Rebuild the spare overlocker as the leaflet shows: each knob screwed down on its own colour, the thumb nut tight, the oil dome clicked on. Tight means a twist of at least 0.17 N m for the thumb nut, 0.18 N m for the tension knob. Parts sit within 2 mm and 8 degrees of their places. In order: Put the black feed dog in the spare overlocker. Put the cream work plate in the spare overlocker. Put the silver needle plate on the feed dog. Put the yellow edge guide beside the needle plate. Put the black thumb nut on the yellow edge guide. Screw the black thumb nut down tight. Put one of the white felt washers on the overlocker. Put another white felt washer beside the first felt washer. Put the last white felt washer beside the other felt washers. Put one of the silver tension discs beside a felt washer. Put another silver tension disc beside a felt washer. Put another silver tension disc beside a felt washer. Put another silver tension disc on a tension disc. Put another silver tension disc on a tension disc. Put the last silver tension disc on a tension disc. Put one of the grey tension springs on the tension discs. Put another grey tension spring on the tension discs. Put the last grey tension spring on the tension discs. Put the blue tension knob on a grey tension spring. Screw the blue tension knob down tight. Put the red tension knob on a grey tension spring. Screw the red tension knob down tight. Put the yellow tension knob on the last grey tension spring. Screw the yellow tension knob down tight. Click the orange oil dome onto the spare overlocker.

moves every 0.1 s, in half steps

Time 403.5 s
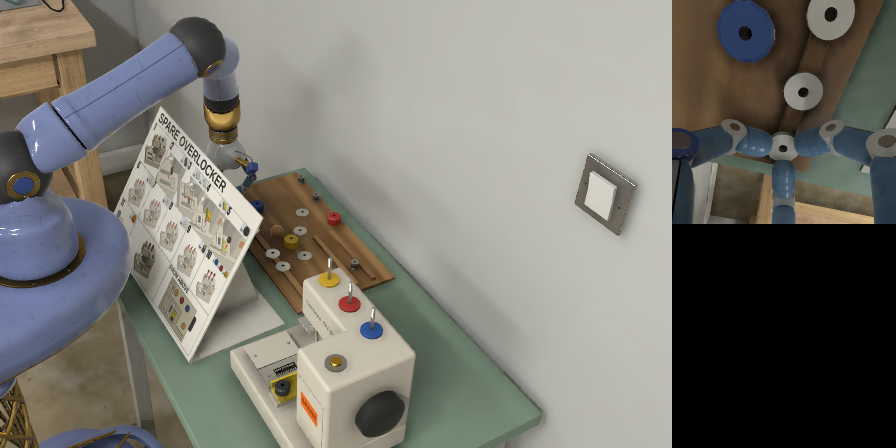C537 R450752605501600499404500472018t500482633i515508633m486508633e449636545

Rt500505497i492495495m508496494
hold
hold
R500492500
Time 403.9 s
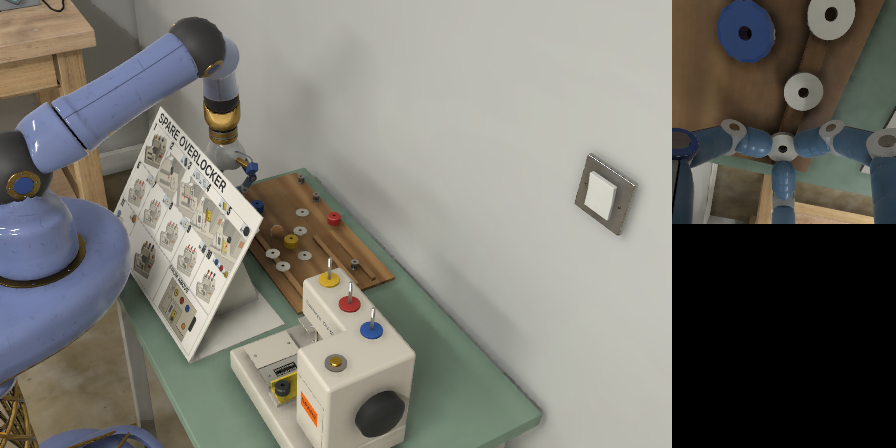C537 R450752605501600499404500472018t500482632i515508633m486508633e449636545

R500484498
R500484498
R500486500
R500486500
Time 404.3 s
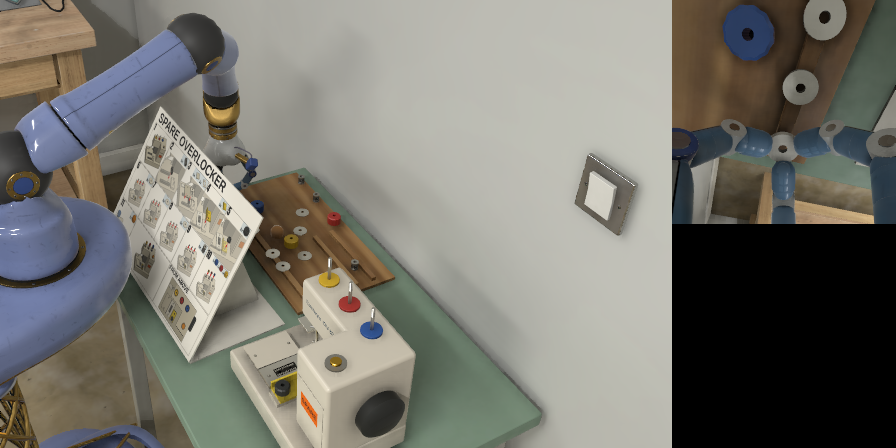C537 R450749605501600499404500473018t500482632i515508633m486508633e449634544

R500486498
hold
hold
hold
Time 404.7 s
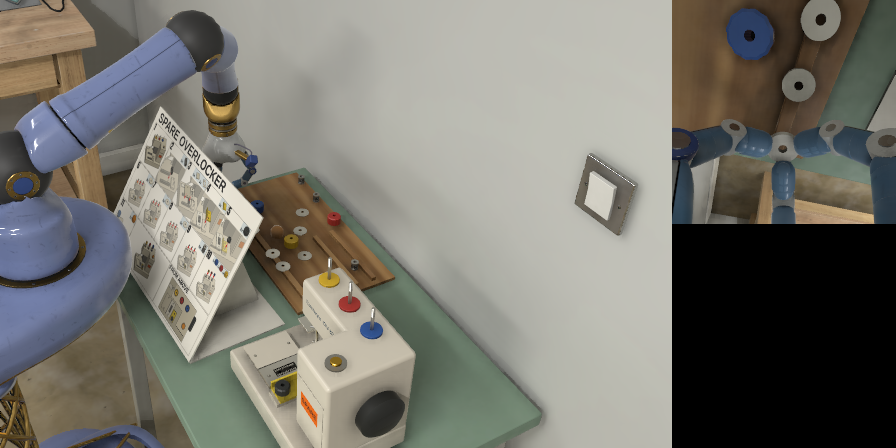C537 R450747605501600499404500473018t500482632i515508633m486508633e449633543

R515482477500504500500
R530464449500508500500
R539456427500508500500
R543456422500510500500
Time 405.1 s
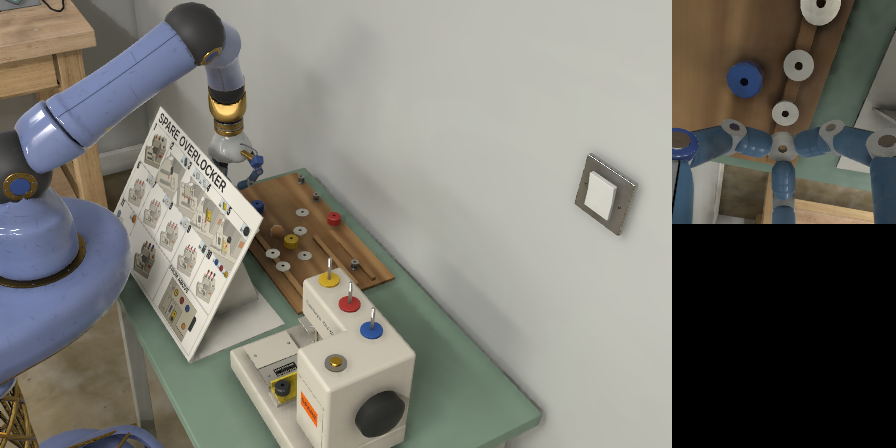C537 R456741595501600499403501477018t500482632i515508633m486508633e451625535

R543456418500510502500
R543454418500510502500
R541452416498510500500e501458422
R539450413498512500500
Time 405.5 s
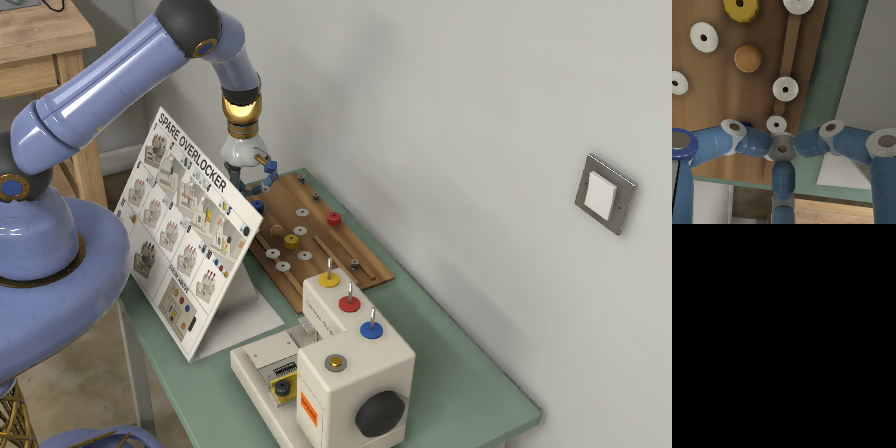C537 R465731577501600500401501484018t500482632i515508633m486508633e451615518

R541450416498512502500
R545450420498510502500
R545450424498510502500
R543448424498510500500
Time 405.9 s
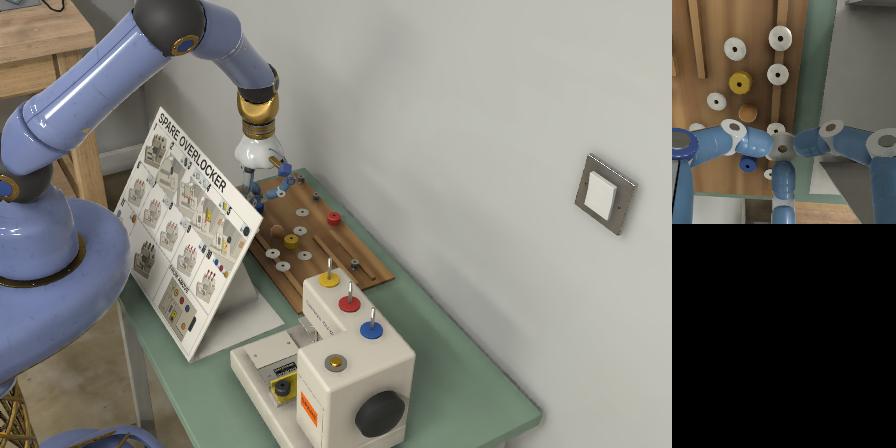C537 R474720559501600499400501493018t500482633i515508633m486508633e448606502

R545448422500510500500
R545448418500510500500
R541452418498510502500
R537454415498512502500
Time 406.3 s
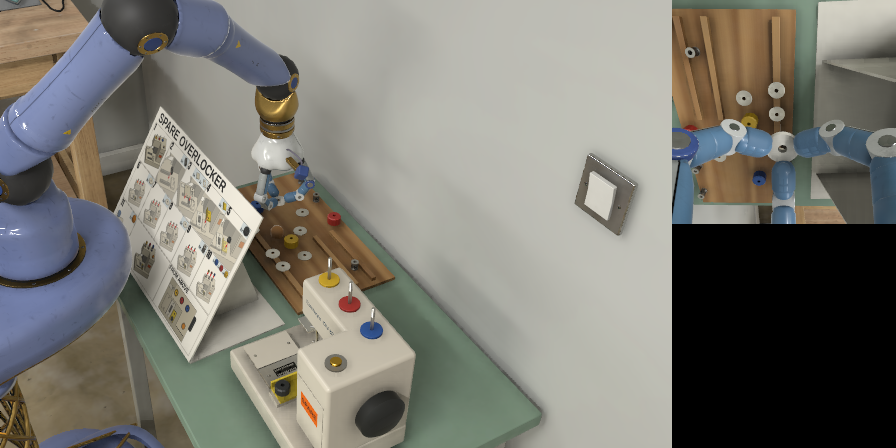C537 R483708541501600499400501501018t500482633i515508633m486508633e441600489

R539456415500512500500
R541456416500510500500
R539456415498512500500
R537454413498514500500i493494494m508496495
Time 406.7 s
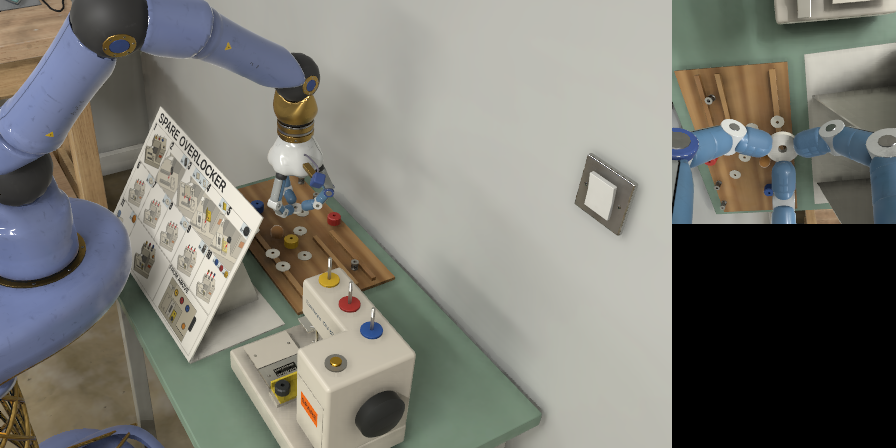C537 R492698522501600499400501510018t500482633i515508633m486508633e434597480

R535454411498514500500
R535454411498514500500e483498465
R531458411498514500500e485502465
R528466409500516500500e487502471
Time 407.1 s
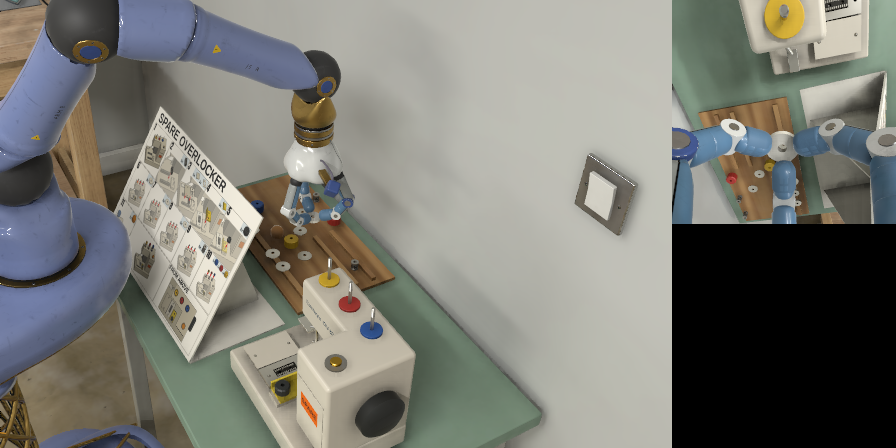C537 R499688502501600499402501520018t500481633i515507633m486508633e430596472

R526478409500516500500
R525492413498516500500
R518514439498514502500
R511530470500510500500
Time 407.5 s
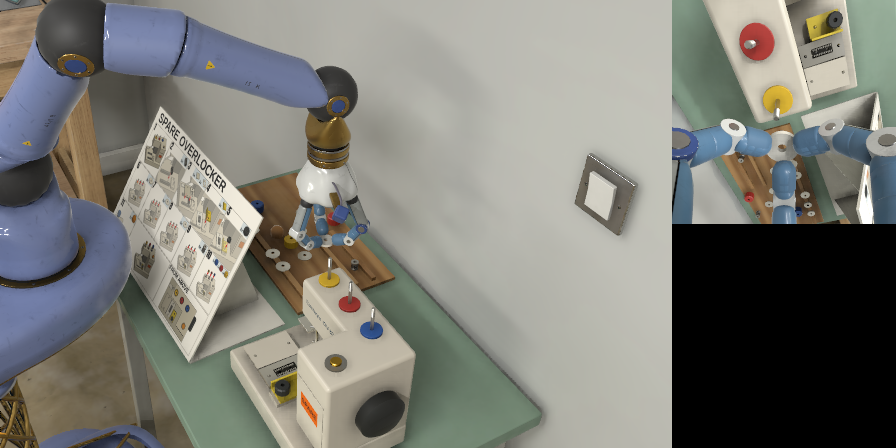C537 R504687484500600499405500532018t500481633i515507633m486508633e429598467

R506524488500506500500
hold
Ri492496494m507496496
R500500502498500498500
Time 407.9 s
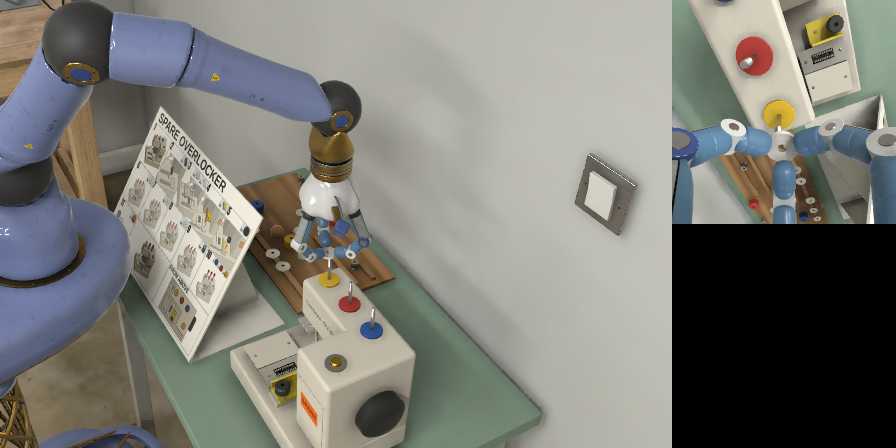C537 R504690483500600499406500534018t500481633i515507633m486508633e431599466

hold
hold
R502506502
R506512504502500500500
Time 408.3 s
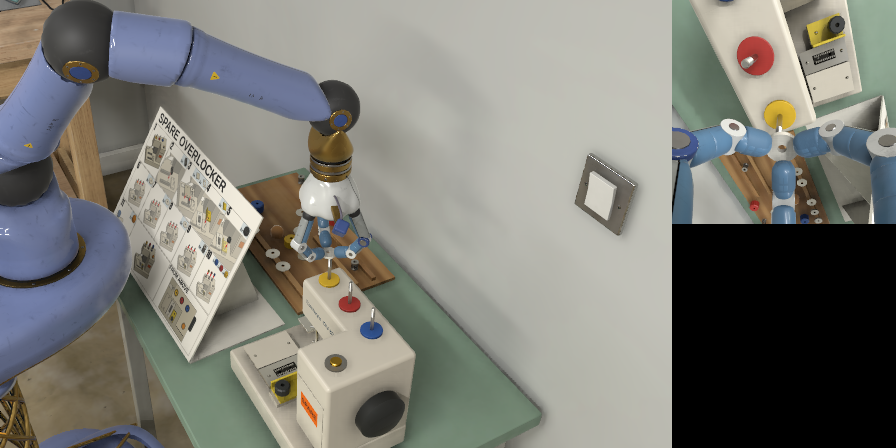C537 R505690483500600498406501534018t500481633i515508632m486508633e431599466

hold
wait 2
R500500500
hold
hold
